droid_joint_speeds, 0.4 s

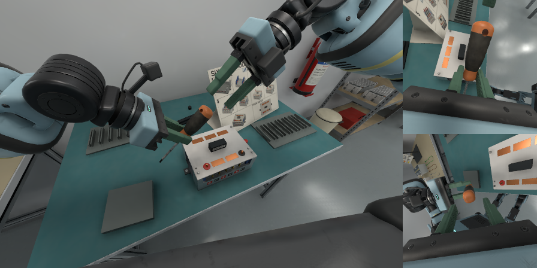R joints 124 47 -72 106 -49 76 -127, 428 -93 325, -15 68 -71, 15 -70 -70, 55. L joints 113 38 -72 124 91 -61 10, 413 -2 235, 14 -69 -71, -98 -21 1, 26. Torso joints 420. Base. Head -9 47. Camera 185 -10 477, 67 -10 -73, -15 -99 0

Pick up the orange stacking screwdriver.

[0.00, -0.01, 0.00, 0.00, 0.00, 0.00, 0.01, 0.50, 0.00, 0.01, 0.00, 0.00, 0.01, 0.00, -0.01, 1.00, 0.000, -0.023, 0.033, 0.089, 0.00, 0.00]
